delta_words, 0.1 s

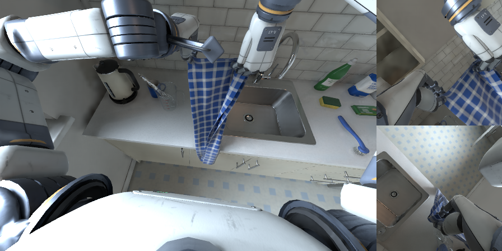R 169 236 332, -1 77 64, 3 64 -77, 0, tips 14 39 125, 22 49 125, 3 47 126, -13 47 122, -27 49 109. L 9 218 344, 16 90 40, -33 43 -84, 0, tips 17 -35 125, 23 -49 125, 4 -47 126, -13 -47 122, -28 -49 109. Head 7 61. Camera 1569, 0 88 48, 100 0 0

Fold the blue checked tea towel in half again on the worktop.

R up 21t504528487i497484493m501493496r500500500l500500500 L left 1 up 22t501475490i497513495m500506496r500500500l500500500
